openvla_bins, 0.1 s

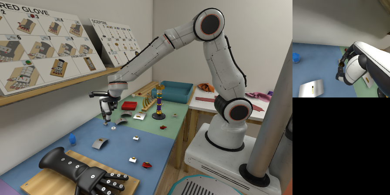R -239 125 807, -12 93 35, -48 -37 80, 8, tips 24 45 154, 25 84 156, 9 64 89, -15 60 80, -31 59 72. Base. Camera 1281, 0 -93 -37

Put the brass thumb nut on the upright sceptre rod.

142 116 131 128 121 123 0 128 128 128 128 128 128 128 128 128 128 128 128 128 128 128 128 128 128
